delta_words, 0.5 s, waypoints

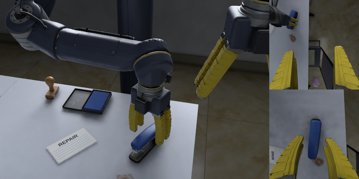R 38 567 549, 0 100 0, 79 0 -61, 66. L 188 308 394, 0 100 0, 100 0 -8, 110. Camera 620, 0 60 80, 100 1 0

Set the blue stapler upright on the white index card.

R down 12 tipaway 0 close 14 L right 0
